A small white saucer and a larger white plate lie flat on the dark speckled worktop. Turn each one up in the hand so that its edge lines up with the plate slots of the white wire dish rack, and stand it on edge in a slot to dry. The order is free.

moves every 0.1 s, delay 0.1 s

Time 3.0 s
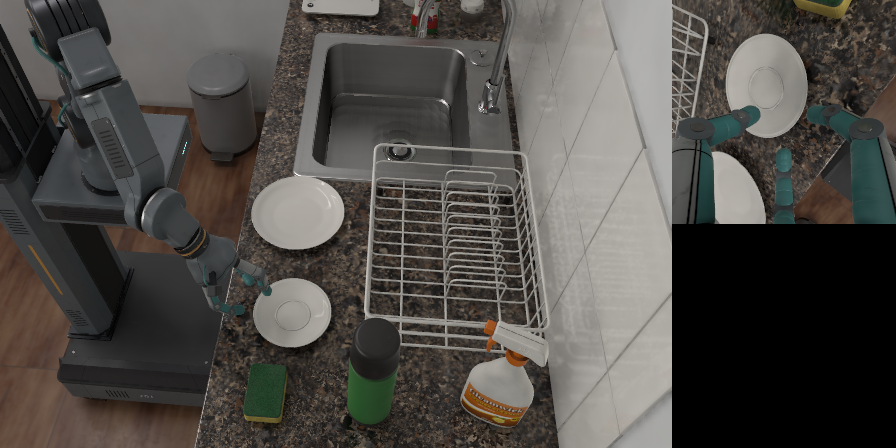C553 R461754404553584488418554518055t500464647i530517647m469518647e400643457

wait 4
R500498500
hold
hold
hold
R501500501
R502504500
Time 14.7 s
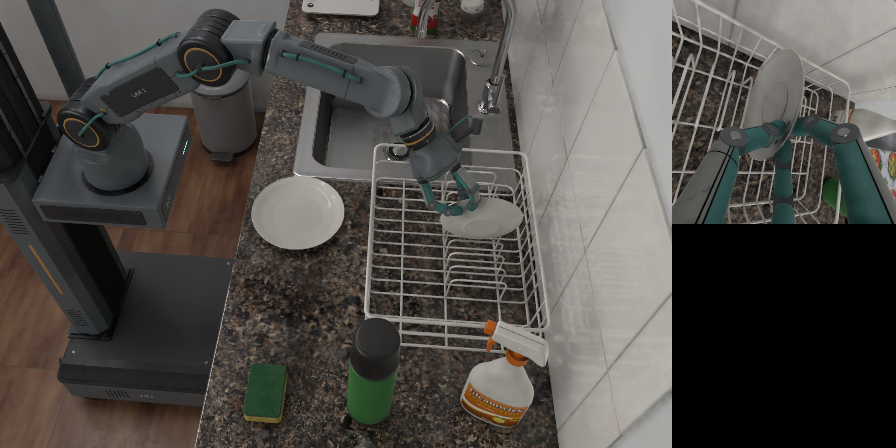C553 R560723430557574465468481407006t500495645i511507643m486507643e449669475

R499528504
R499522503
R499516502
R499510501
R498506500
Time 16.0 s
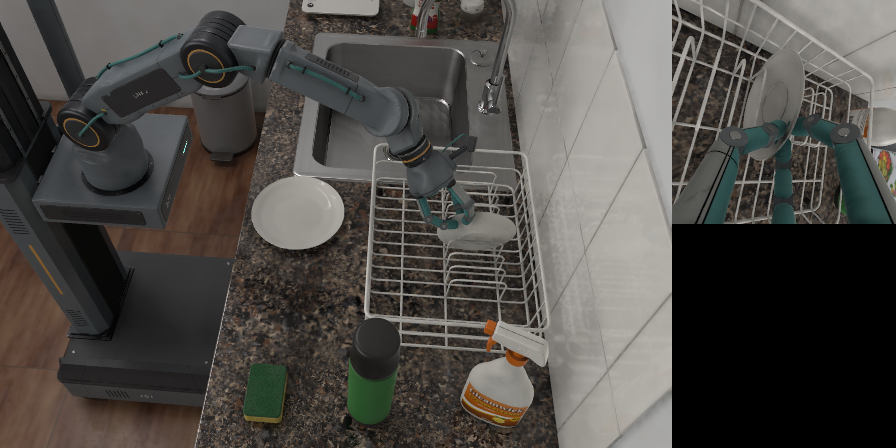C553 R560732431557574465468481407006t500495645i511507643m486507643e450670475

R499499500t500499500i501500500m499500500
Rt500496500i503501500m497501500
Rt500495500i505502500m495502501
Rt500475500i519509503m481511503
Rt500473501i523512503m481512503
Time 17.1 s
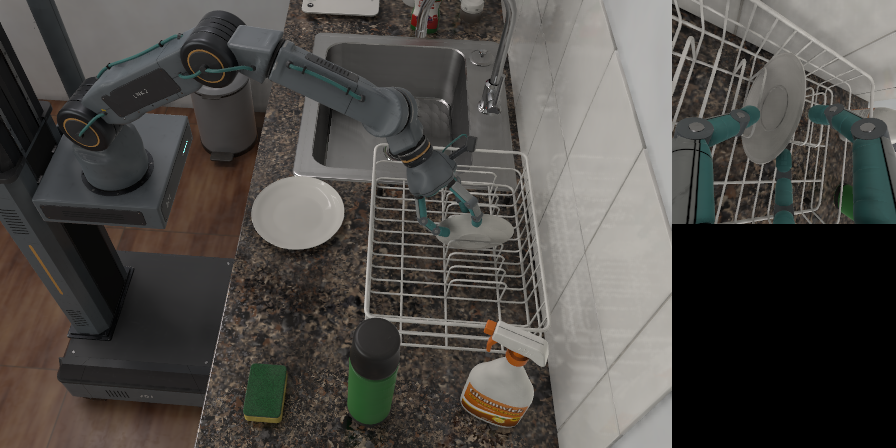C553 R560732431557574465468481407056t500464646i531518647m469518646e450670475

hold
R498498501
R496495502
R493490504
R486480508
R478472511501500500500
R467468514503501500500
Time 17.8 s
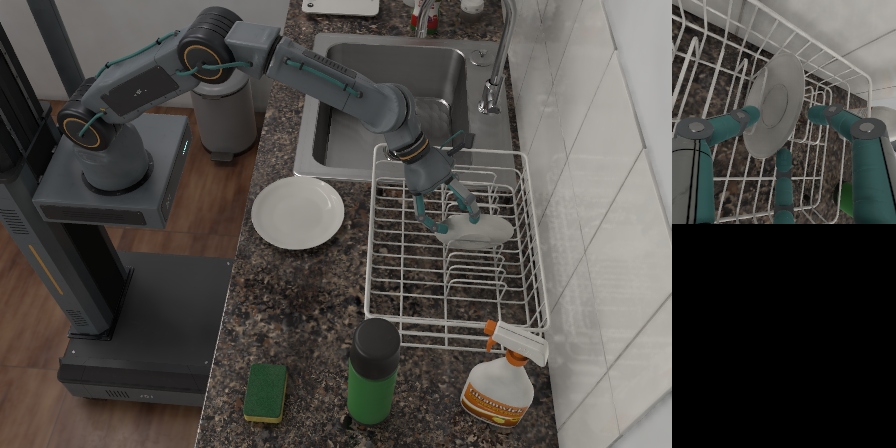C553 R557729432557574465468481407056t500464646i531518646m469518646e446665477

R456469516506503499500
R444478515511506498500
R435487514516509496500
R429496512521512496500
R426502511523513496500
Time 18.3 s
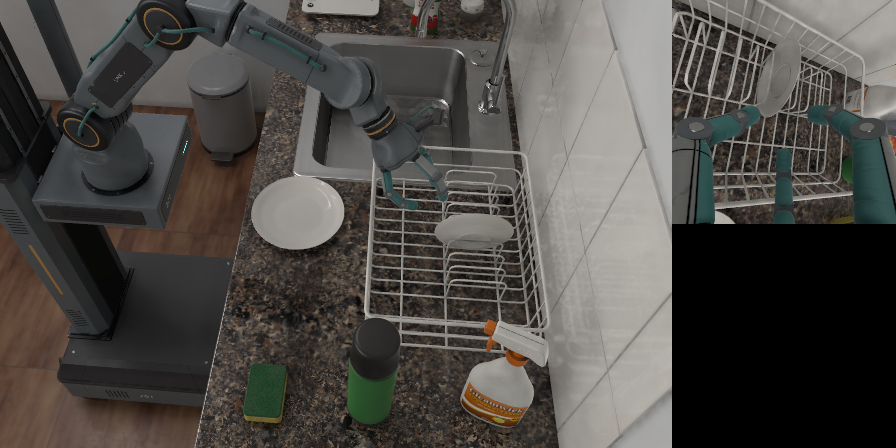C553 R535720439558577472460496408056t500464646i531518646m469518646e428648480

R424505510524514497500
R424508511525514497500
R425510511525514498500
R426512510525514498500
R426515510525514499500
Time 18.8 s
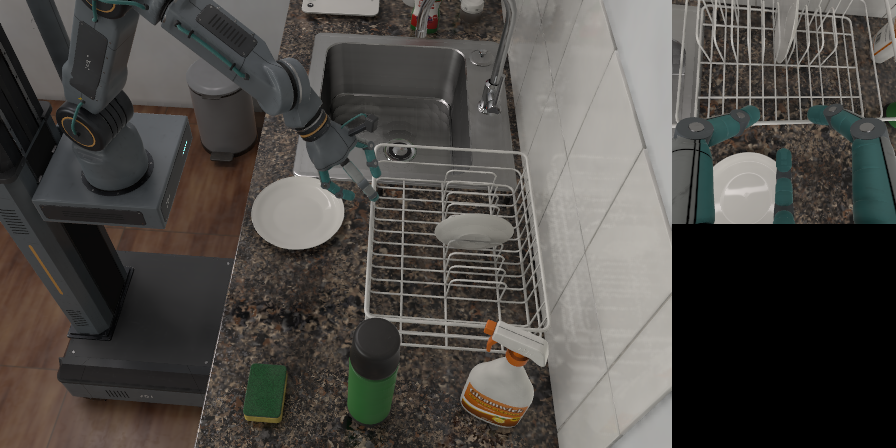C553 R509723443557581486446524419056t500464646i531518646m469518646e407638482

R427518510525514500500
R428521510524514500500
R429523510524514501500
R431525510524514501500
R434527510523514502500
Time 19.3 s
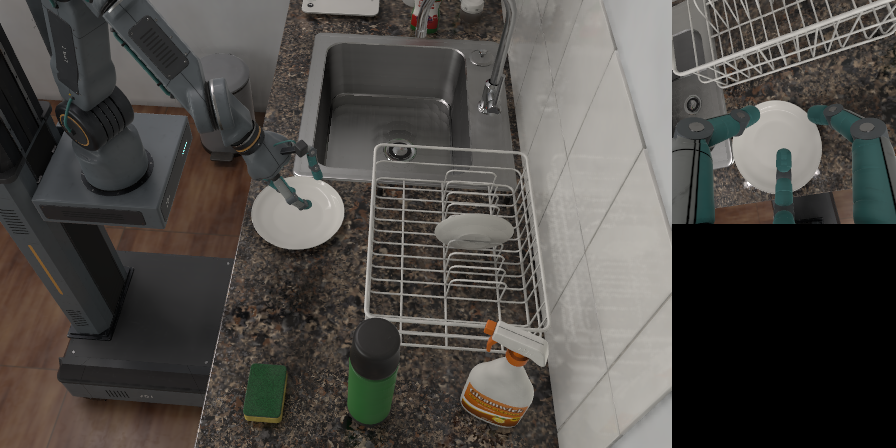C553 R480730447557582501433547443056t500464646i531518646m469518646e392633485

R440532510522513502500
R446536510521512503500
R458541509518510503500
R470542508513507503500
R483536506508505502500
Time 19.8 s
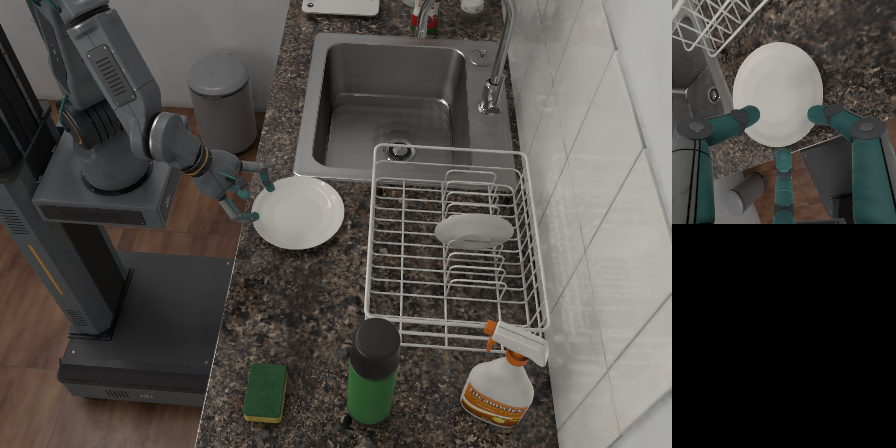C553 R458744451556581515424558470056t500464646i531518646m469518646e390634480

R493528504
R498517502
hold
hold
hold
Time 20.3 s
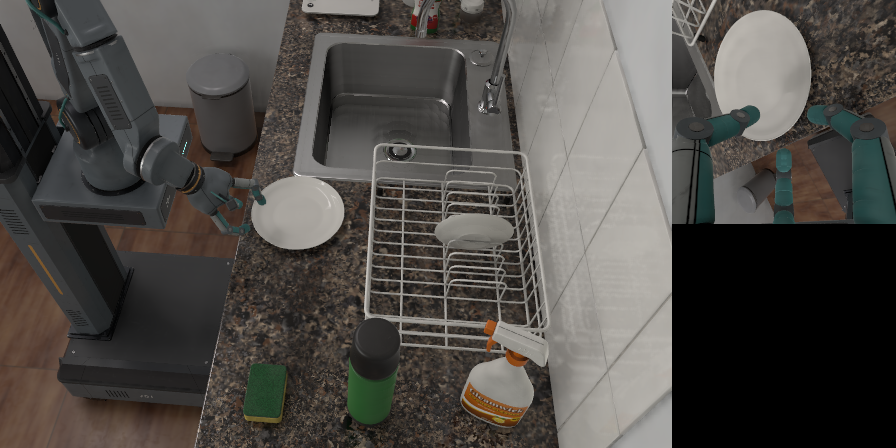C553 R456753452555581517422558475056t500464646i531518646m469518646e394636474

hold
hold
hold
hold
R502500500
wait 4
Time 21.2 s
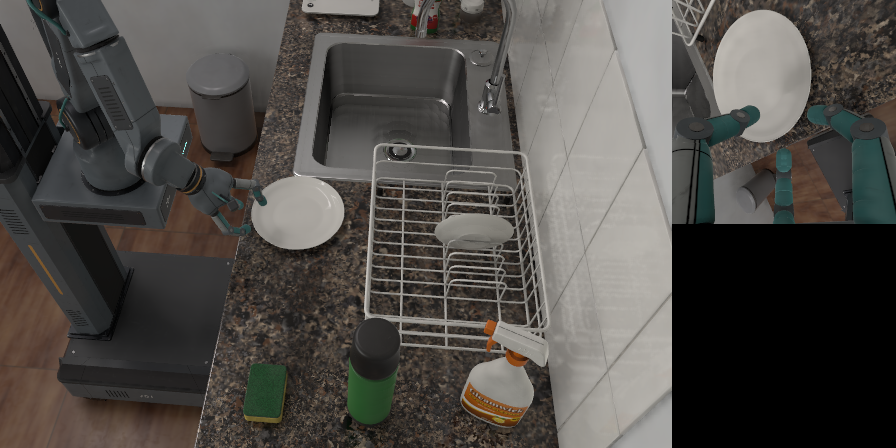C553 R456753452555582517422558475056t500464646i531518646m469518646e394636474

R501503501
R502508501
R504516502
R506522502
R509524502
R511522503
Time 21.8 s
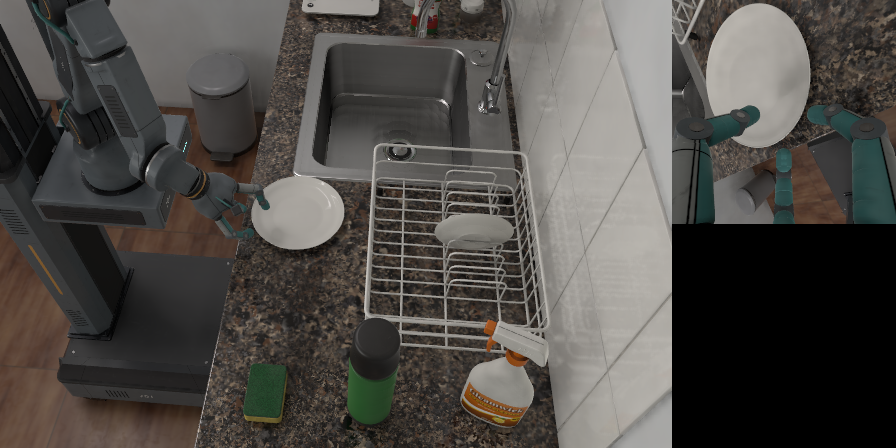C553 R458759453555581518422558475056t500464646i531518646m469518646e399638470

R513515504
R513508504
R512503504
R509501503
hold
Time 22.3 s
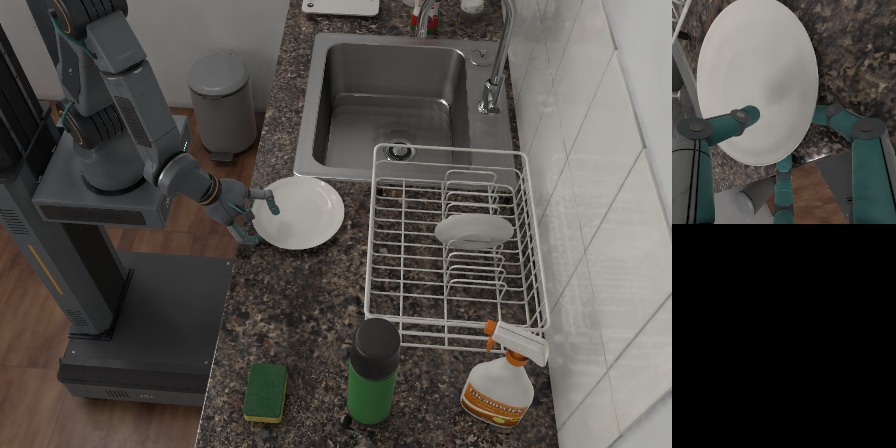C553 R462763454555582517422558475056t500464646i531518646m469518646e405641467

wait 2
R501500500
Ri500501501m499501501
hold
Rt500504500i496498500
hold
Rt500504500i499500500
Rt500504500i501500500
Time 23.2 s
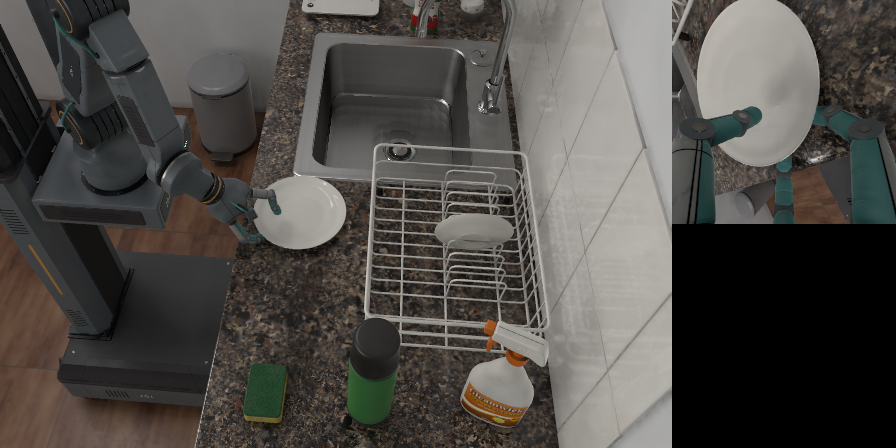C553 R463763454555582517422558475052t500467646i529517647m469518646e405641467

Rt500504500
Rt500504500
Rt500504500
Rt500504500
Rt500504500
Rt500504500
Rt500504500
Rt500504500
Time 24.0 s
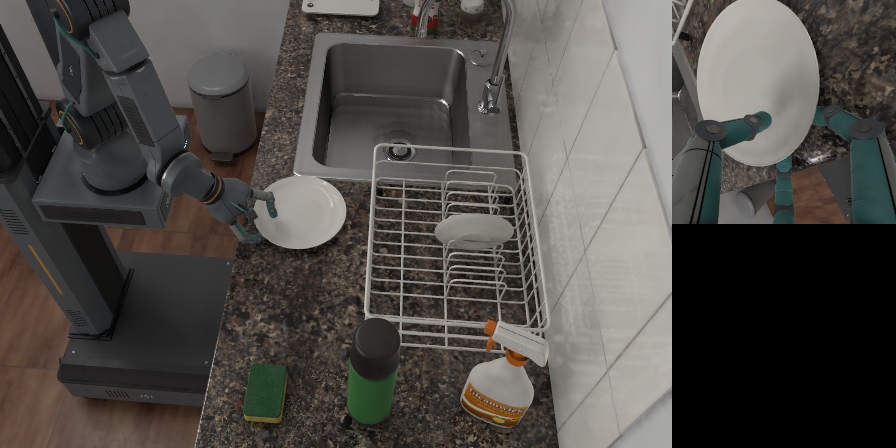C553 R463763454555582517422558475045t500478646i530517647m469518646e405641467

Rt500504500
Rt500504500
Rt500504500
Rt500504500
Rt500504500
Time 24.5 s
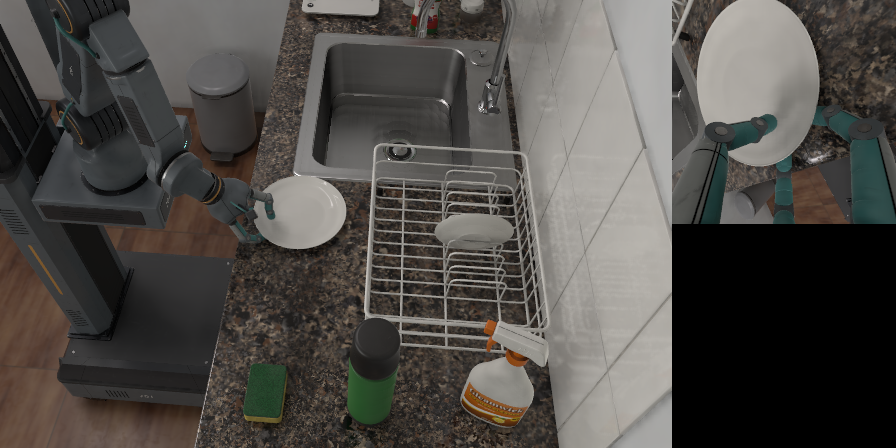C553 R463763454555582517422558475041t500484646i530517647m469518646e405641467

Rt500504500
Rt500504500
Rt500504500
Rt500504500
Rt500504500
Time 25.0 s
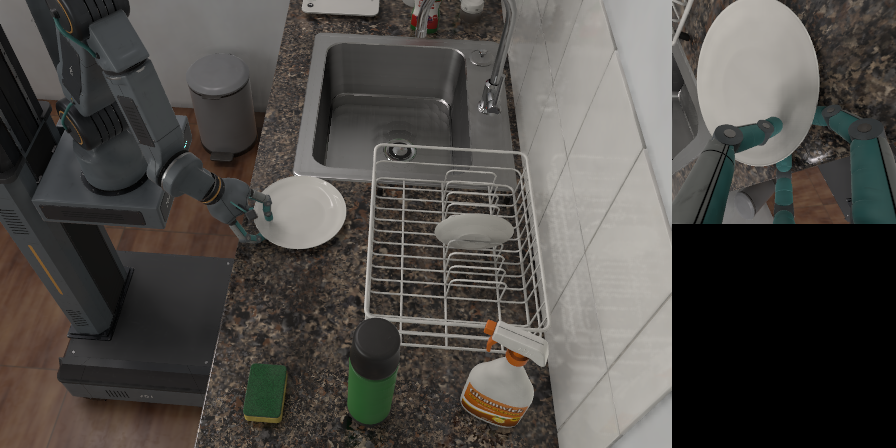C553 R463763454555582517422558475037t500491646i530517647m469518646e405641467

Rt500504500
Ri499499500m501500500
Rt500504497i491495497m508495498
Rt500511492i481489492m519489493
Rt500518487i472484485m528484486
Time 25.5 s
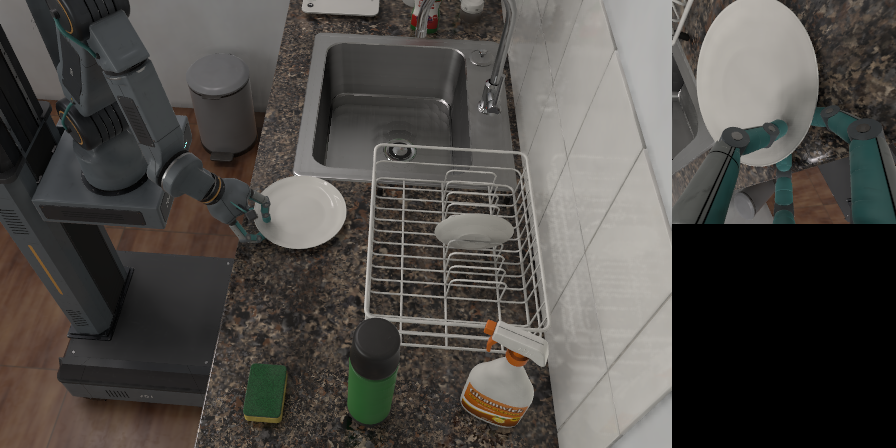C553 R463763454555582517422558475017t500499642i520513643m479514644e405641467

Rt500516489i477486487m524486487
Rt500517489i481485489m519485489
Rt500517489i483484490m512484492
Rm510484492
Rt500518488i484483489m510483492
hold
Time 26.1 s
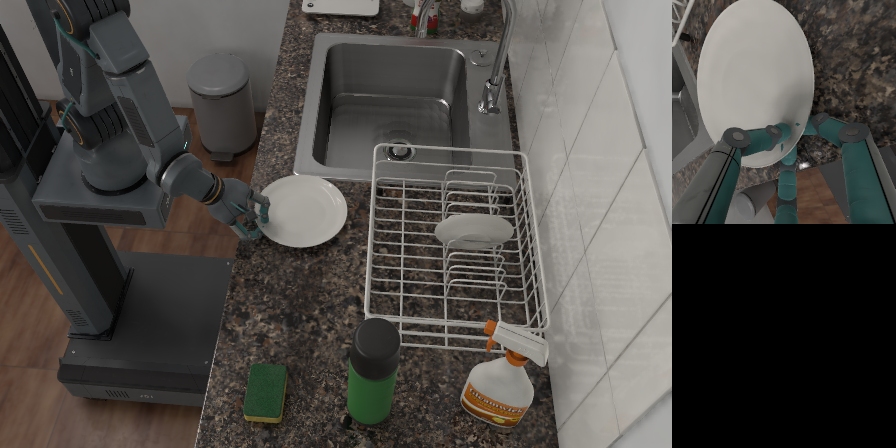C553 R463763454556581517423558475011t500499643i516512643m486513643e405641467

Ri485482488m509482491
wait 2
R501497500t501518488i486482488m508481491
R501494500
R502487501
R502481501t501518487i486482489m507481492
R504474502
R506470502
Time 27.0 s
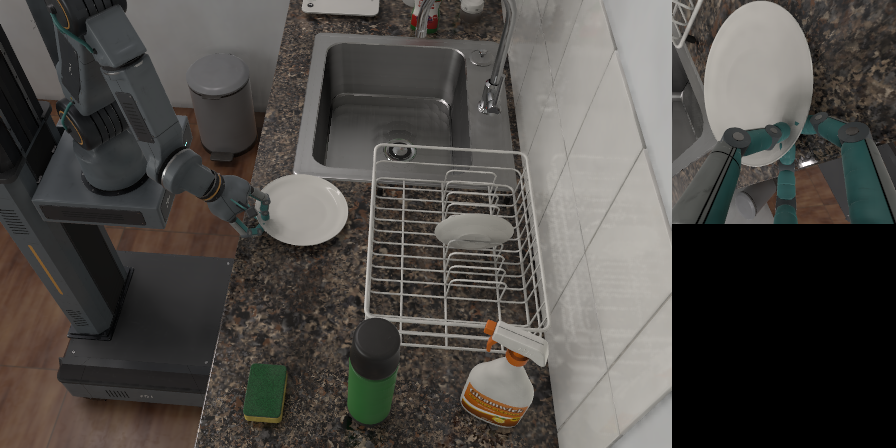C553 R464759454555581517423558475011t500499643i516511643m485512643e402639471

R510464503t501519487i488483490m506482493
R513459504t501520486m505482493
R515451504499499500500t501521485m504482493
R515443503498499500500
R514435502493496499500t501521485i490483491m503483494
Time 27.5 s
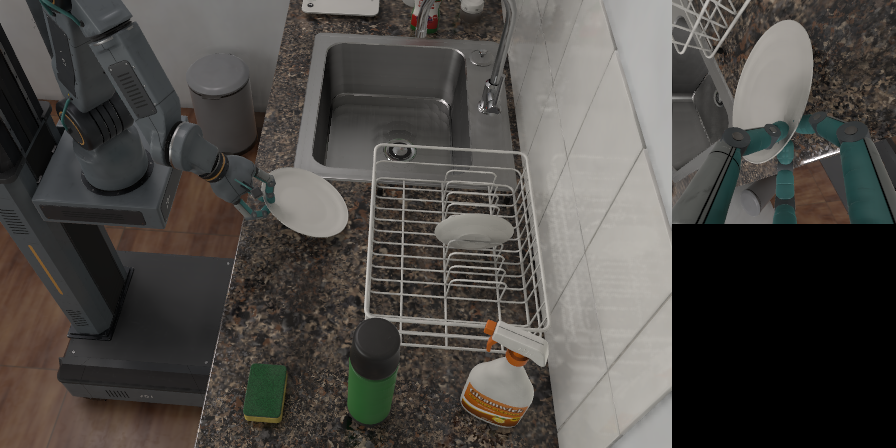C553 R468744456555582517422558474010t500497645i516510643m485510643e393634482

R512429502489494499500t501522484
R511426502484491498500t501523483i491482491m502483494
R511424501481490498500t501524482i492482491m501482495
R514425501479489498500
R518427501478489499500t501524482m500483495
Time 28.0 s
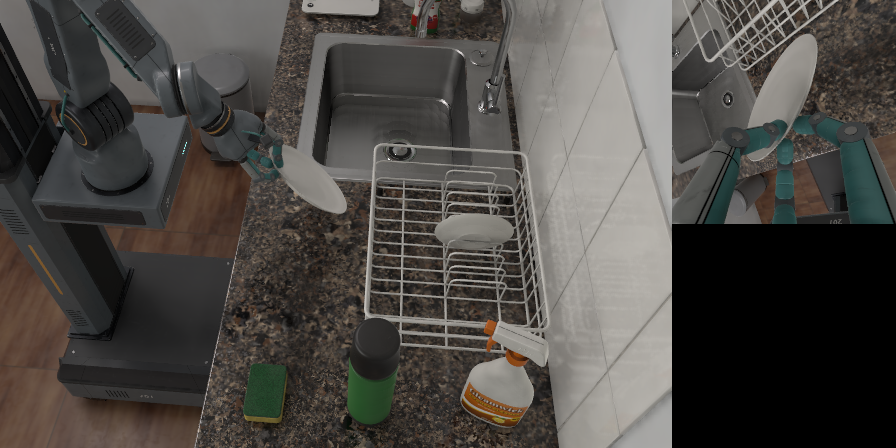C553 R473717456555583508427552457011t500495646i515510643m485510643e380631494

R527431501478489500500
R536436501478489500500t501524482i493481492m499484496
R548446500478488500500t501525481
R558457500478488501500t501525481
R566470501478488501500
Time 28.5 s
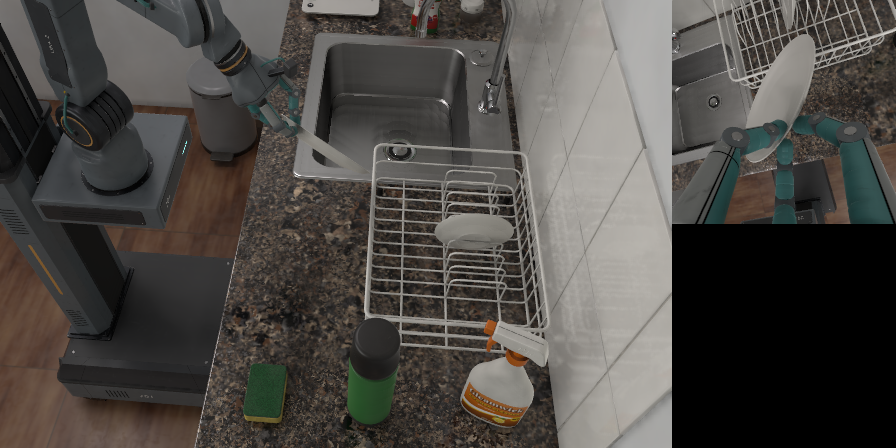C553 R486692456554584491435535432011t500496645i515510643m485510642e383631495

R571481502478488502500t501524481
R573490502478489502500t501524481
R574495501478489502500t501524481
R575498501478489503500t501524481
R575499501478488503500t501524481
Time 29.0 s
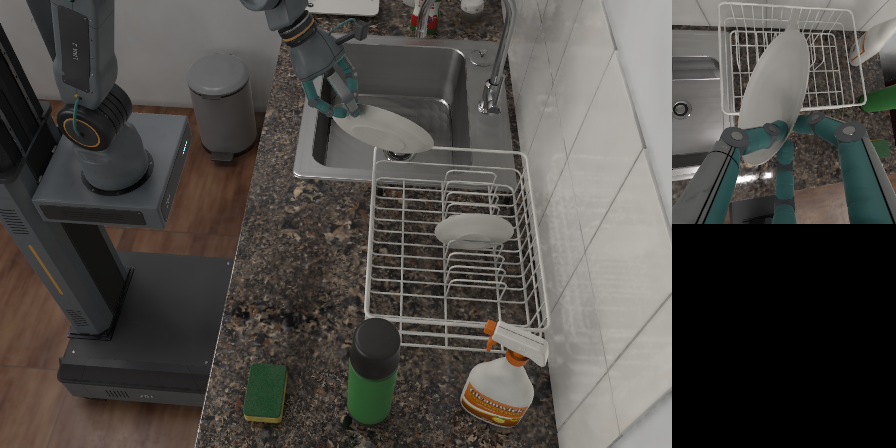C553 R514686456553581475446509416010t500496645i515509643m485510643e407637491

R574500501478489504500t501525481
R572502501478489504500t501525481
R568506501480490504500t501525481
R564511501482491504500t501525481m499484497
R557516501485493503500t501525481
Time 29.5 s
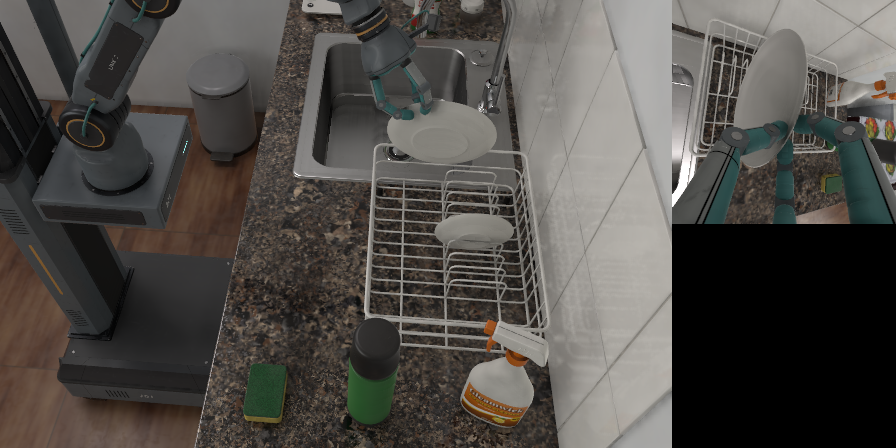C553 R542687456552576460460481411010t500496644i515509643m485510643e435652491

R549520501489495502500t502525481
R536518500493497501500t502525481
R523514500t502525481
R512507500t502525481i494483492
Rt502525481
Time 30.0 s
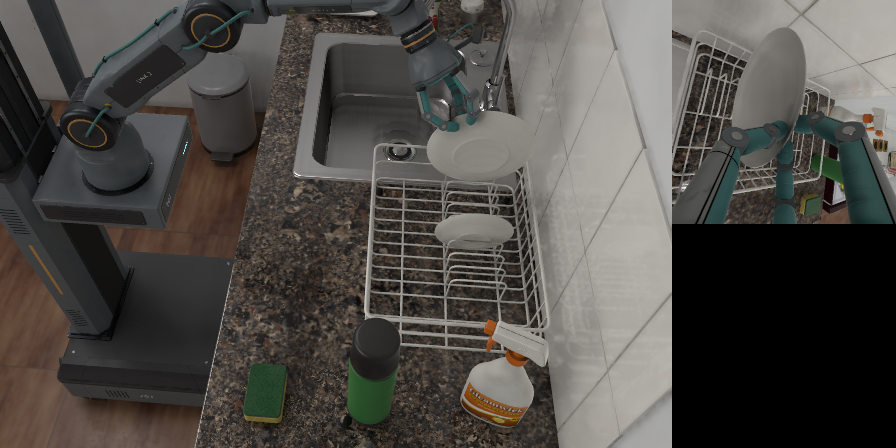C553 R559695456552572454466469411010t500496644i515508643m485510643e450666492

Rt502525480
Rt502525480m498484497
Rt502525480
Rt502525480
Rt502525480
Rt502525480
R498497499t502525480
Rt502525480
Rt502525480
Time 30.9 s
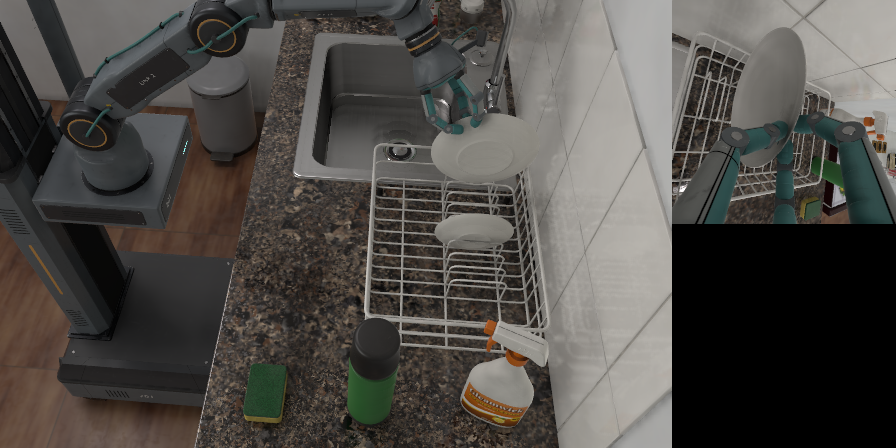C553 R560695456552572454466469412010t500497644i515508643m485510643e450667492

R498497500500500499500t502525480
Rt502526480
Rt502526480
Rt502525480
Rt502525480
R499500500500500499500t502525480
R498503500502501498500t502526480
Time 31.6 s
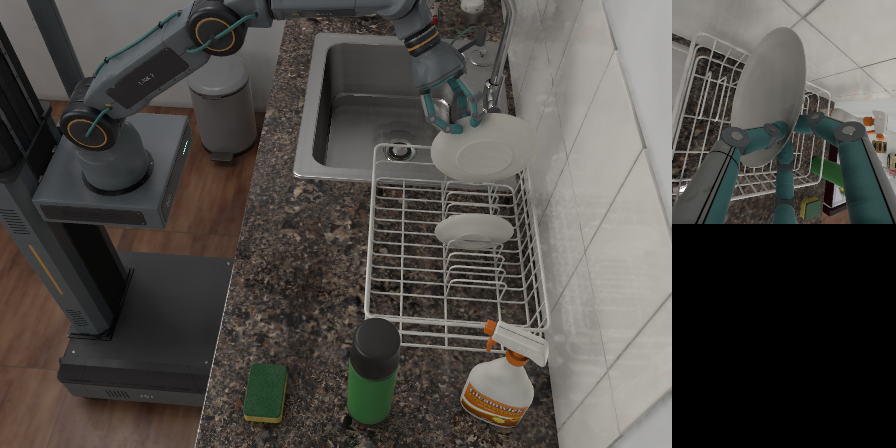C553 R560695456552572454465469412010t500497644i515508643m485510643e450666492

R498510501503501497500t502526480
R498518502505502496500t502525480
R499525503t502525480
R499528505503501498500t502526480
R499530505t502526480
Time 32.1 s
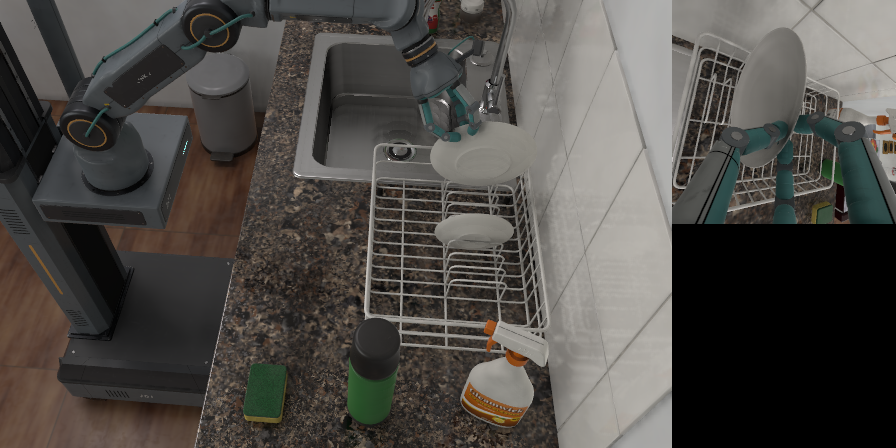C553 R560703457554572456463474411010t500497644i515509643m485510643e448664492

R499531506501500499500t502526480
R499532505t502525480
R499531504t502525480
R499526503t502526480
R499520502t502526480
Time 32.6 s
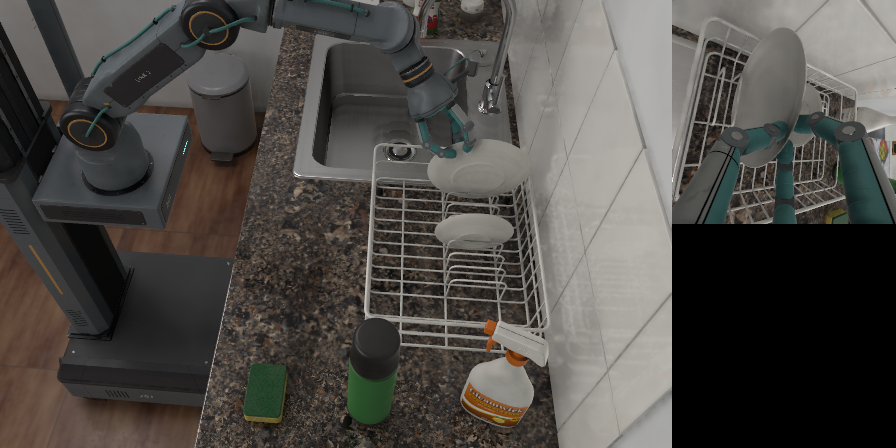C553 R560716459554573457463475411010t500497644i515509643m485510643e448663492

R498513502t502526480
R498508501t502526480
Rt502526480
Rt502526480
Rt501526480
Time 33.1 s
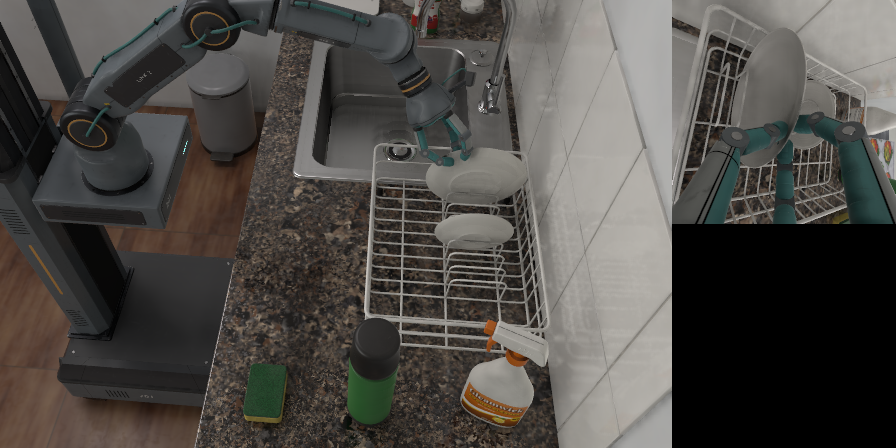C553 R560720460554573457463475411010t500497644i515509643m485510643e448664493

Rt501525480
Rt501525480
Rt501526480
Rt501526480
Rt501526480
R499499500t501525480
Rt501525480
Rt501526480
Rt501526480
Rt501525480
Rt501525480
Rt501525480
Rt501526480
R500500499500500500500t501520486i493491495m501491498
Rt500507496i498496499m500496500
Rt500499500i501500500m499500500
R499500500t500496500i503501500m497501500
Rt500495500i505501500m495502501
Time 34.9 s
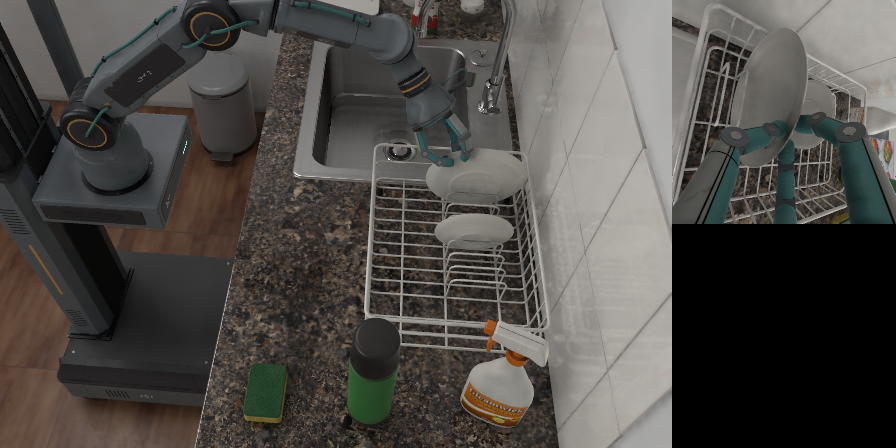C553 R560720460554573457463475411015t500494645i516511644m484512643e448664493

Rt500472501i518509502m480509503
Rt500471501i521511502m473512503
Rt500479501i514508502m473512502
Ri504502501m491504501
Ri497498500m505497500
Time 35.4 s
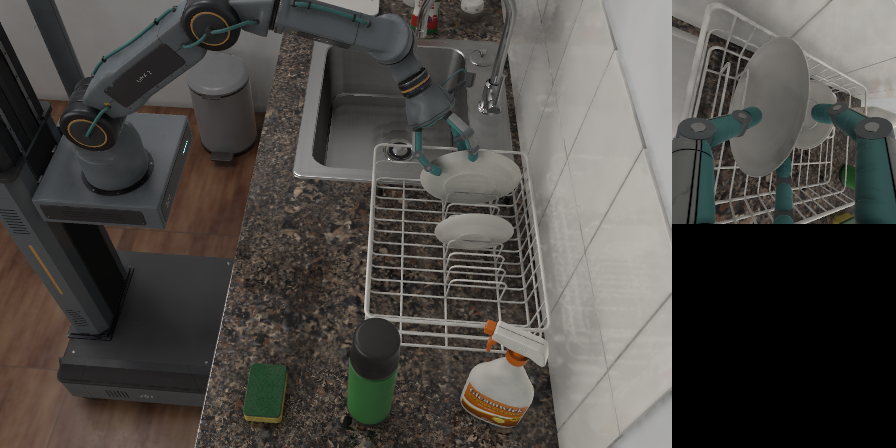C553 R560720460554573457463475411068t500465646i535520646m456525646e448664493

Ri496498500m511494500
Rm510495500
hold
hold
hold
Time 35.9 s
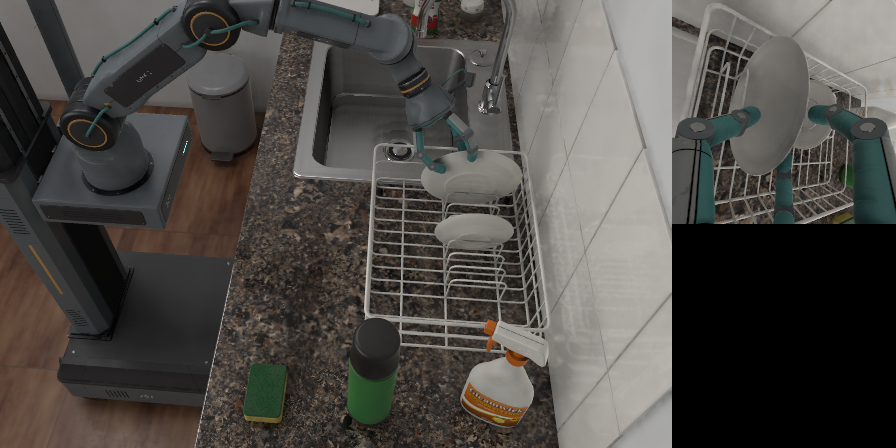C553 R560720460554573457463475411056t500465646i531518646m469518647e448664493

hold
R499498500
hold
R498497500
R496495502
R493491505
R486482510
R479474515
